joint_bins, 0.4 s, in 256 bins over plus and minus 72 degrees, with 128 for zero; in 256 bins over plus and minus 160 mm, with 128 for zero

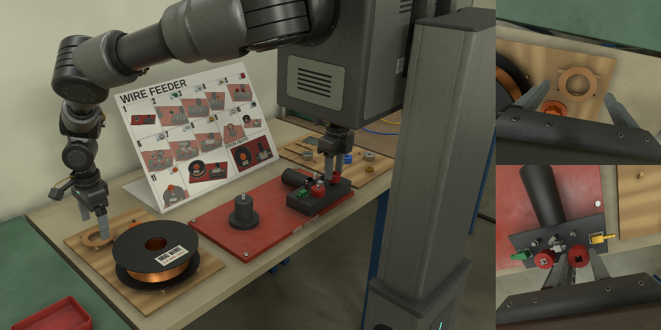R joints 64 33 -120 122 -62 -42 -6, 278 -229 95, 0 0 -100, 1 -100 0, 39. L joints 72 26 -128 53 -44 12 -145, 573 373 58, 0 0 -100, 100 -3 0, 102. Torso joints 940. Base. Camera -413 755 731, 65 -61 -46, -69 -73 -1

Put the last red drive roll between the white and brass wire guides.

124 128 128 123 132 127 122 1 128 128 128 129 128 128 128 236 128 128 128 128
